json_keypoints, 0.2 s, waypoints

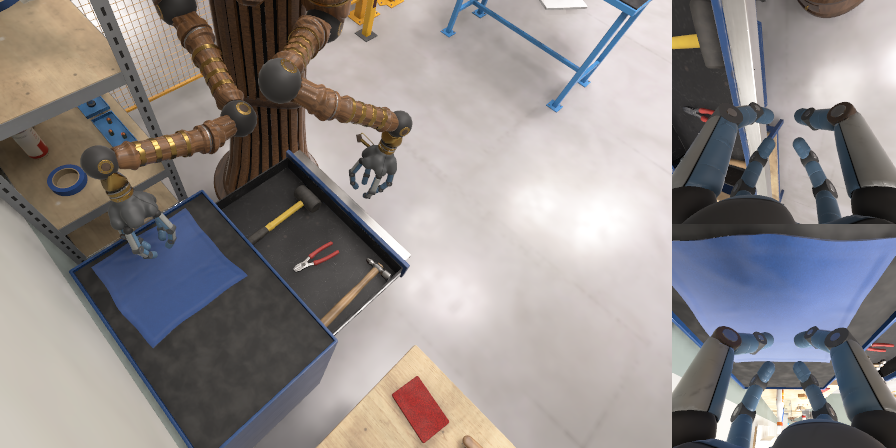R 823 -186 1061, 31 29 -91, -5 95 30, 48, tips 0 -34 179, 33 0 179, 0 34 179, -34 0 179. L 490 437 956, 22 -22 -95, -97 -2 -22, 48, tips 0 34 179, 34 0 178, 0 -34 179, -33 0 178. Camera 1326 241 2147, -49 7 -87, -3 99 10
{"right": {"points": [786.5, -221.5, 1169.8, 824.8, -218.6, 1051.1, 821.7, -153.7, 1071.2], "thumb": [0.0, -34.0, 179.1], "index": [33.5, -0.2, 178.9], "middle": [0.0, 33.6, 179.0], "ring": [-33.7, 0.0, 179.0]}, "left": {"points": [463.4, 463.6, 1069.6, 456.8, 436.5, 948.0, 523.1, 437.9, 963.1], "thumb": [0.0, 34.0, 178.8], "index": [33.5, 0.2, 178.4], "middle": [-0.4, -33.6, 178.5], "ring": [-33.4, -0.2, 178.4]}}

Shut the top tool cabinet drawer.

{"right": {"points": [787.2, -221.4, 1169.3, 825.3, -218.5, 1050.5, 822.2, -153.2, 1070.8], "thumb": [0.0, -33.9, 179.5], "index": [34.1, -0.2, 179.4], "middle": [0.0, 33.7, 179.4], "ring": [-33.7, 0.0, 179.4]}, "left": {"points": [464.9, 460.4, 1033.1, 457.8, 433.1, 911.6, 524.6, 434.4, 926.6], "thumb": [0.0, 34.1, 178.8], "index": [34.0, 0.2, 178.5], "middle": [-0.4, -34.1, 178.7], "ring": [-33.8, -0.2, 178.6]}}
